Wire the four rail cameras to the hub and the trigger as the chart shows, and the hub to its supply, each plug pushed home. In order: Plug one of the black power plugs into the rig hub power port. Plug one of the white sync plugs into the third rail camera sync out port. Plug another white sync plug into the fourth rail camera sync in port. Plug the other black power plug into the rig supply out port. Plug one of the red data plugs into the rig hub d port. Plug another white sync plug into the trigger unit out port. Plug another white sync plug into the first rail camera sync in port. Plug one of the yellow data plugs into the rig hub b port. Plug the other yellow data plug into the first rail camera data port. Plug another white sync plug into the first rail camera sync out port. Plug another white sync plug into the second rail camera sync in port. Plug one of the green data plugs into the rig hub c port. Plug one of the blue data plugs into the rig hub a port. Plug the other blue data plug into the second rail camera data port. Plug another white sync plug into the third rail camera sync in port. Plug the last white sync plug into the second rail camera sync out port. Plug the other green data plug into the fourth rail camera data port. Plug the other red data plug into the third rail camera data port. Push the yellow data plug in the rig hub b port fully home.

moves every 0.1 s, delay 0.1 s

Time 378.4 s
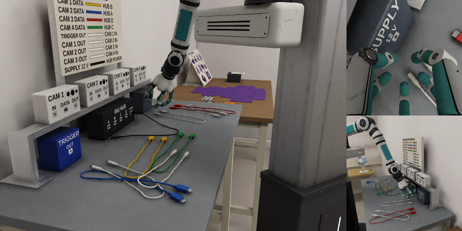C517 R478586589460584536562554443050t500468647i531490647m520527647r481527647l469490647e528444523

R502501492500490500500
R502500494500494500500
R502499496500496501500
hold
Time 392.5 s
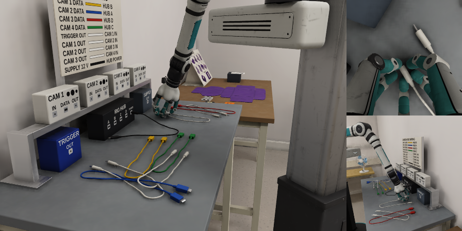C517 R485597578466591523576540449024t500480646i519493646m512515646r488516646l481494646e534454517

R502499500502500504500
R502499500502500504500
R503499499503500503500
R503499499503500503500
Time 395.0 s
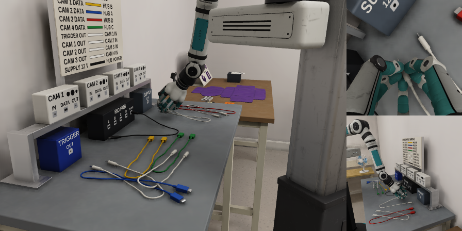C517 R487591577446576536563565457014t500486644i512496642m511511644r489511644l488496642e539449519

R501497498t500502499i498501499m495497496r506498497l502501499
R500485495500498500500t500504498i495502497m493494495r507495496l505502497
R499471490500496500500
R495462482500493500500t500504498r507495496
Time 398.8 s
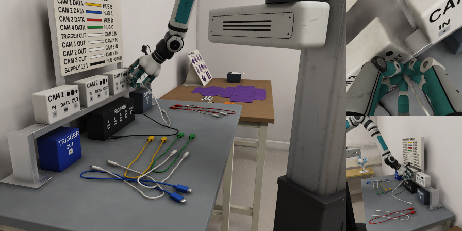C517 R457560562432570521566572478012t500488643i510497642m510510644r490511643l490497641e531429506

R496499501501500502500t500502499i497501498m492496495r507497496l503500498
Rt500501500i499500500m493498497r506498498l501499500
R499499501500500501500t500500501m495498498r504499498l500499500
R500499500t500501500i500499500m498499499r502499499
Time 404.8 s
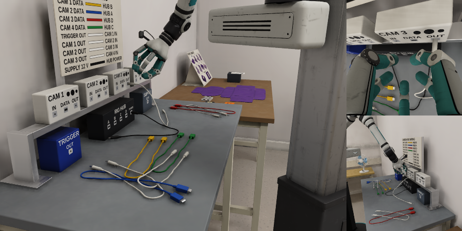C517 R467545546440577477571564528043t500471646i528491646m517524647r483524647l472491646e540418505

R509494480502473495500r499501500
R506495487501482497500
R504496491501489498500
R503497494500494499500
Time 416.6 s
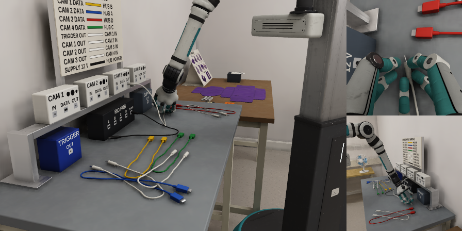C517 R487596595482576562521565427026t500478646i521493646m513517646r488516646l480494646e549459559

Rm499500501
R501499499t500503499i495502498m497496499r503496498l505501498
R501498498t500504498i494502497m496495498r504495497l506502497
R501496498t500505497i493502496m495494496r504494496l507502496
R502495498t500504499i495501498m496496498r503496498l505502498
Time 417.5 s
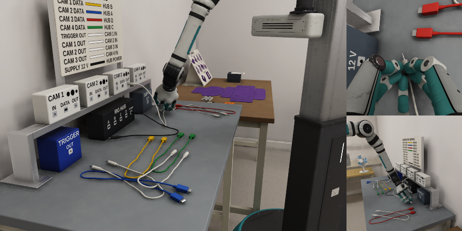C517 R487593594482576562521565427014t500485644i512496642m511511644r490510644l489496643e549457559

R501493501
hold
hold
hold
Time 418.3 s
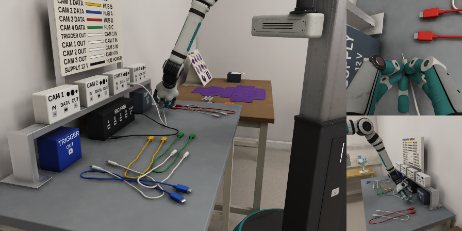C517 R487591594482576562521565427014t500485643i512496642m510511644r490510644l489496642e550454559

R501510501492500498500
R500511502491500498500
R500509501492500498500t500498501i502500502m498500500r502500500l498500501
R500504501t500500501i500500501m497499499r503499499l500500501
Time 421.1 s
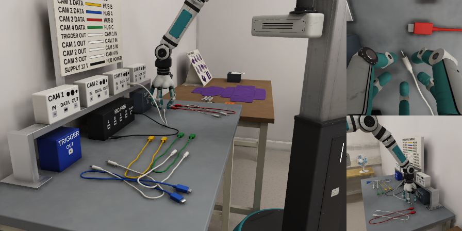C517 R486593597498600505526505404049t500468646i531490647m519527647r481526647l469490646e552451582

R505508501500514500500i495502500m497495500l507502500
R504511500500510501500t500505500i495502500m497495500r503496500l504502500
R503508499t500505500i494502500m497495500r503496500l505502500
R502504499t500504500r503496500l504502500
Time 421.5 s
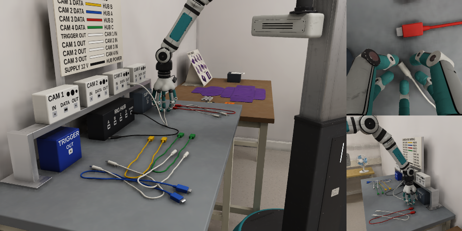C517 R488597598499600505509505401039t500472646i526492647m516522647r484522647l474492646e551454582

R501502499500500500500t500501500i498501499m498498499r501499499l501500500
R501502500t500501500i498501499m498498499r501498499l502500499
R501501501i498501499m498498499l501500499
R501501501r501499500
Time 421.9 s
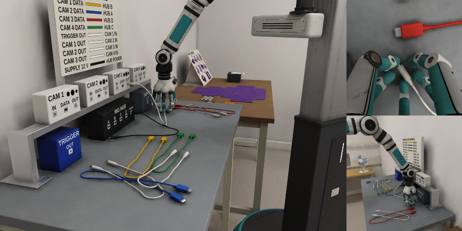C517 R488598598499600505509505400032t500475646i522493646m513519646r486520646l477492646e551455582

R501501502i499500500
hold
hold
R502500501
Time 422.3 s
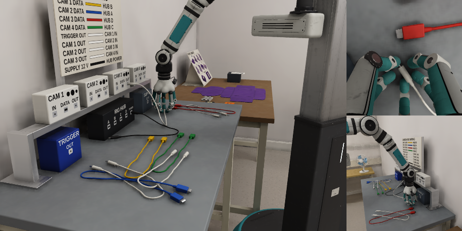C517 R488598598499600504509504400030t500476646i521493646m512518646r487519646l477492646e551456583

hold
hold
hold
R501501499
hold
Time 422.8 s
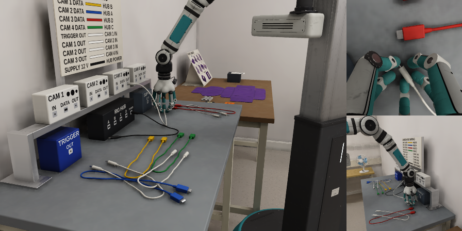C517 R488598599499600504509504400030t500476646i521493646m512517646r487519646l477492646e551456583

R502501500
R502500500503500500500
R502499499506500500500
R502498498511500501500
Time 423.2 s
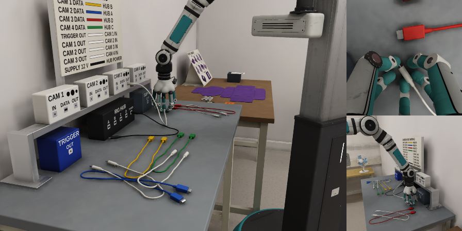C517 R488598599499600507509507401030t500476646i521493646m512517646r487519646l477492646e551456583

R502497497515500502500
R501497496516500502500
R501497496517500501500
R502498496517500501500
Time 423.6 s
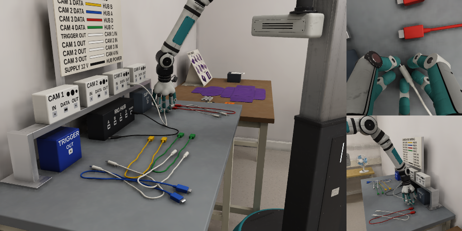C517 R488597598497596527508527404030t500476646i521493646m512517646r487519646l477492646e550454576

R502499496517500502500
R501499497517500502500
R501498496517500502500
R502499496517500502500
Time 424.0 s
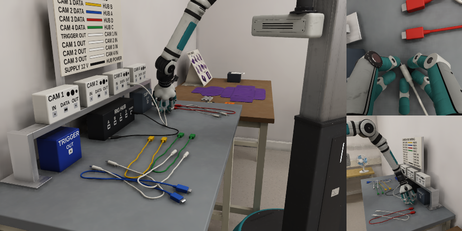C517 R488597598496587550507550414029t500476646i521493646m512517646r487518645l477492646e549458567

R502499496516500501500l501500500
R502499497510500501500
hold
R502499500501500500500t500501500r500501501
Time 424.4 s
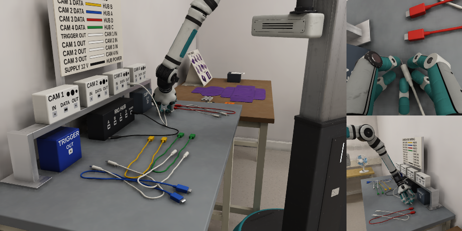C517 R488596596494576564506565424029t500475646i521493646m512517646r487517645l478492646e549463560

hold
Ri499500500
Rm500499500
Rl501501500
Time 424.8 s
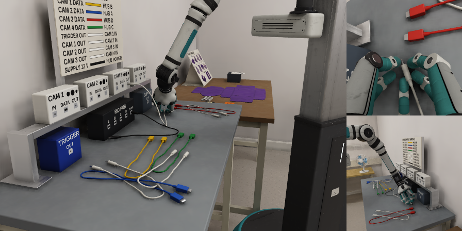C517 R488596596494576565506565424028t500476646i521493646m512517646r487517646l478492646e549464560

Rr500501500
hold
hold
hold
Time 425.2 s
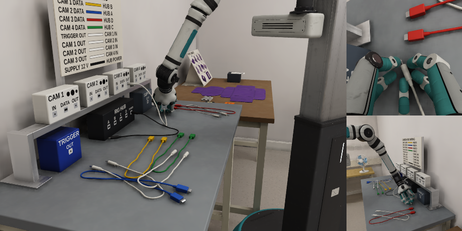C517 R488596596494576565507565424028t500476646i520493646m512516646r487517646l479493646e549464560

R501498500
R501497499t500504498i495502498m497496498r503497498l504501498
R501496498t500506497i492503496m495494496r505494497l507502497
R501495498l507502497
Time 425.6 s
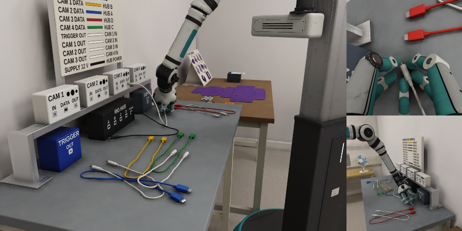C517 R488596596494576565507565424025t500478645i518494645m512515645r488516645l481494645e549463560

R501492498t500503499m496496498
R501490499
R501488500m496498499
R502489500
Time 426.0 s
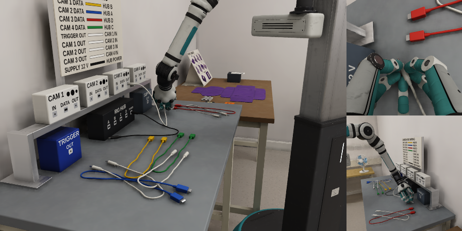C517 R488593596494576565507565424017t500482644i513496642m511511644r488512644l486495643e549461559

R502492500
hold
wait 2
R501499500
hold
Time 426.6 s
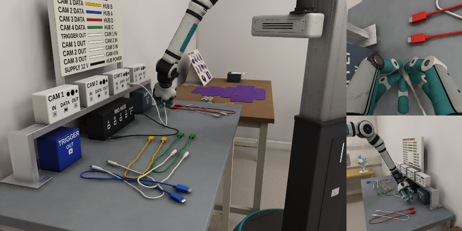C517 R488590596494576565507565424017t500483644i513496642m510511644r488512644l486496643e549458559

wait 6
R500484496500492500500i499500500r504498498l501500500
R499470492500482500500t500503498i495501498m494496496r506495496l504501498
R500464487500474501500t500504498i495502497m494495495r507495496l505502497
R501468484500469500500t500504498i494502497m493494495r507494496l505502497
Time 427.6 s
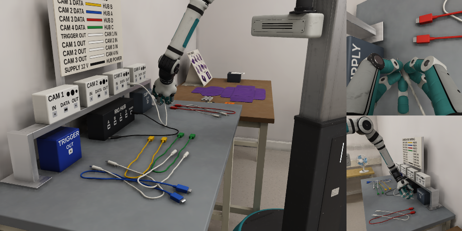C517 R487584594486576563516565426016t500483643i512496642m510510644r488511643l487496642e550450559

R499471483500467500500i496502498m493495496l504502498
R498474484500467500500
R499476485500469500500
R499477485500471500500
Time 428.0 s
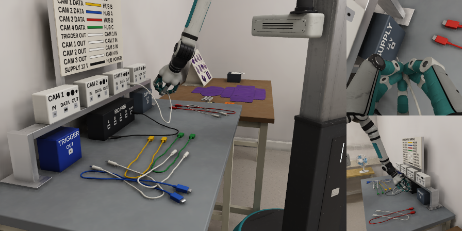C517 R486572587458576550548565441012t500486642i509496641m510509643r489510643l489496641e556432559

R496479486500472501500
R491480489500473501500
R486481491500474500500
R478486498500480500500
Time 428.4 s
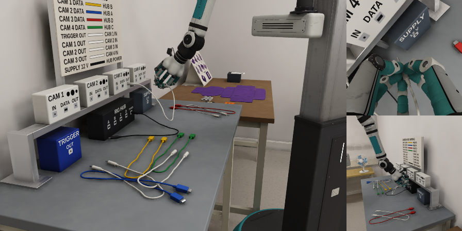C517 R483563580441576529568565466012t500486642i509496642m510509643r489510643l489496641e560422563

R472492504500488500500
R475498506500494500500
R482499505499497501500
R490499504
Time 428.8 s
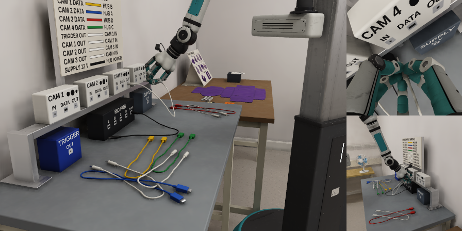C517 R473560580437576517574565481012t500486642i510496642m510509643r489510643l489496641e560422568

R495499503
R498499501
hold
hold
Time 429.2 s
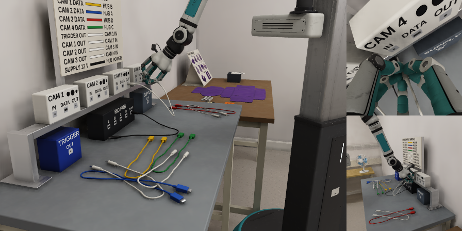C517 R469560582437576515574565481012t500486642i510496642m510509643r489510643l489496641e559424570

hold
hold
hold
hold
R499498501501501502500
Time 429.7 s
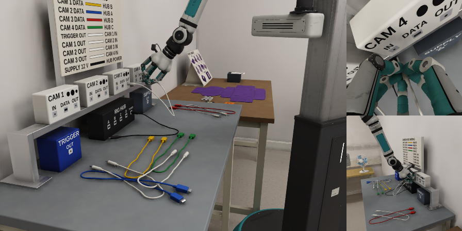C517 R469560582437576515573565481012t500486642i510496642m510509643r489510643l489496641e559424570

R497498503501502503500
R496498503501503503500
R496498502501502503500
R497499501
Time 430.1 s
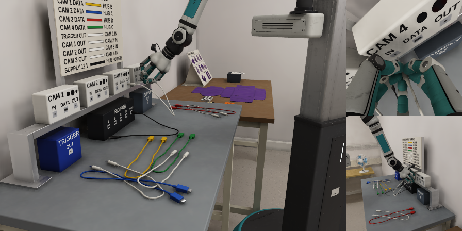C517 R467559583434573518570568480012t500486642i510496642m510509643r489510643l489496641e559425569

R498499501
R498499501
R498499501
hold
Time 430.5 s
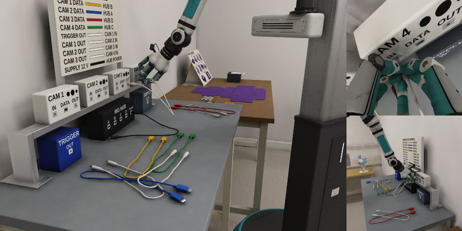C517 R465560583434573519570569480012t500486642i509496642m510509643r489510643l489496641e558426569

hold
hold
R501499500
Rr507496496
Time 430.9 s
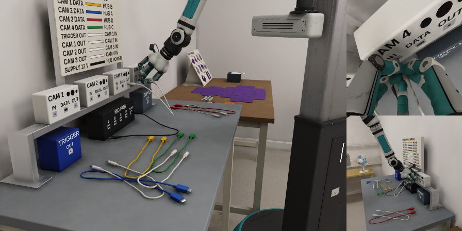C517 R465560584434573519570569480012t500486642i509496642m510509643r489510643l489496641e558426569

R500499500500501501500m493495496l504502498
R499499500t500502500
R498500500501500502500
R498500501t500502499r507495496
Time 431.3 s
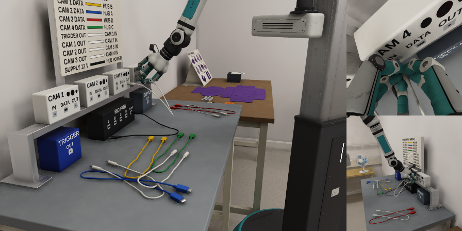C517 R464560584433572519569569479012t500486643i510496642m510509643r489510643l490496641e558426569

R497500501500500502500
R496499502500500502500
R497500501
R498499501501500501500
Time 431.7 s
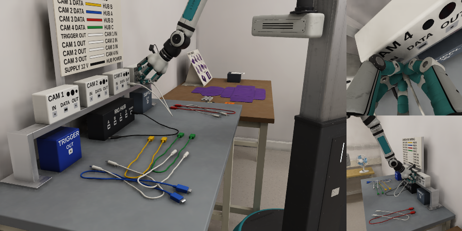C517 R463560584432570519567571480012t500486642i510496641m510509643r489510643l490496641e557428569

R498499501
R499499501500500501500t500501500i498501499m496497498r504497498l502501499
R501499501t500499500i499500500m500499500r500499500l500500501
R503498501i501500500m500501500r500501500l499500500
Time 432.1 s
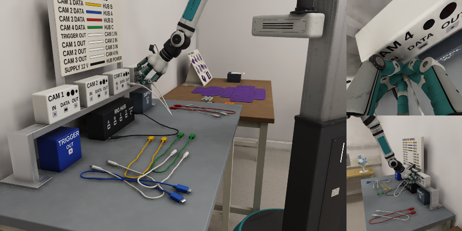C517 R463560584431570520567572480013t500486642i510496642m510509644r489510644l490496641e557428569

R505498499500500501500m500501500r500501500
R508499498t500499500i501500500l499500500
R510499497501501501500i502499500m500501499r500501499l498499500
R510499497501501502500t500498500i503499500m501502499r499502499l497499500
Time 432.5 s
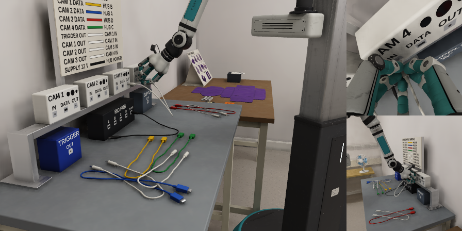C517 R465560583430569520566572480016t500485643i511496642m511511644r488511644l488496642e558427569

R508500497t500497501i505499501m502504500r498503500l495499501
R505500498t500495502i508498503m503506502r498505502l493498503
Rt500494503i509498504m503506503r498506503l492498504
Rt500494502i507498503m502505502l493498503
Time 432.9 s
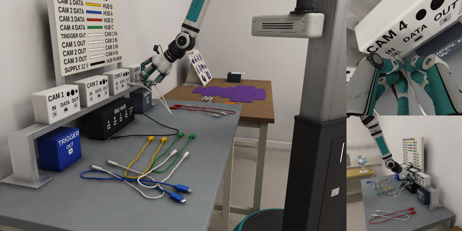C517 R467560582429568521565574480024t500481644i517494643m513515644r486515644l483494643e558427568

Rt500496502i505499502m501504502r499504502
Ri503499501l497499501
R501498500t500502501i499500501m498498501r502499501l502500501
R500496500t500504500i497501501m497496500r503497500l503501501
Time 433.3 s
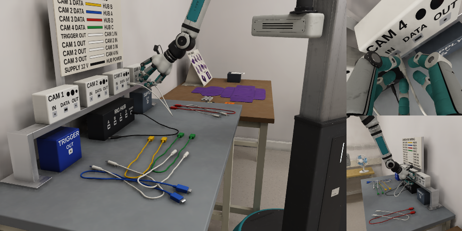C517 R467560582430568521565573480033t500476646i523493646m514520647r485519647l477493646e558427568

R499496501t500507501i493502501m497495500r505494500l506502501
R499497501t500505500i495502500m496495500l505502500
R499499501t500505500i494502500m497495500r503496500l505502500
R499499500t500506500i494502500m496495500r503495500l506502500
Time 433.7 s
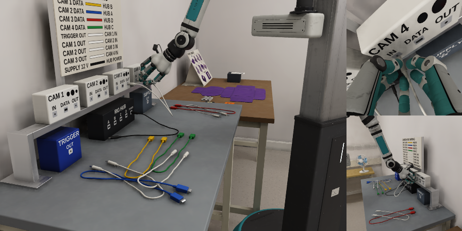C517 R466559583430568521565573480020t500482647i517494647m511514647r490514647l482494647e558426568

R499499500t500505500i494502500m496495500r503495500l506502500
R499498501t500502499i498501499m498498499r501498499l502501499
R498498501t500505497i492503495m494493495r505493495l508502495
R496497501t500509494i487504491m491487490r509488490l513504491
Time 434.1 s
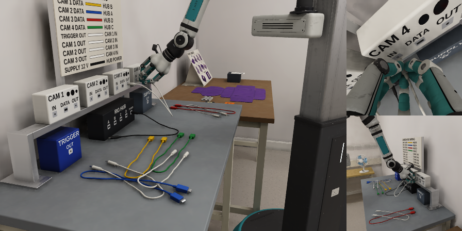C517 R466559583430568521565573480012t500487647i512496647m508511648r491511647l487496647e558427568

R494497501t500511493i484505489m489484487r511485488l516505489
R492497501m490484488r511486489l514504491
R491498501i486504491m490485489
R491498502t500509495
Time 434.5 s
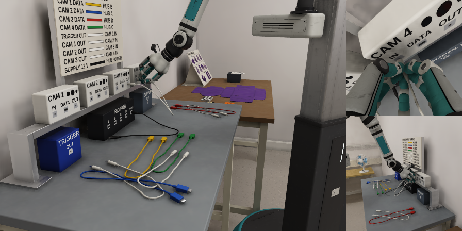C517 R465559583430568521566573480009t500489645i510498645m507511646r492510646l490497644e558427568

R490497503
R490497503
R491498503
R490498504
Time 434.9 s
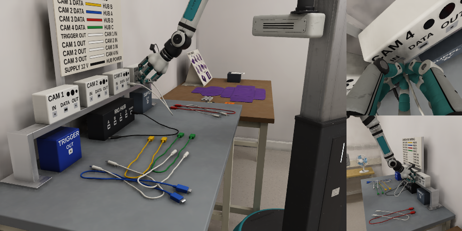C517 R463559583430569521566573480009t500490644i510498644m507512646r492511646l490498644e557428568

hold
R491497503
R494497501
R499497500
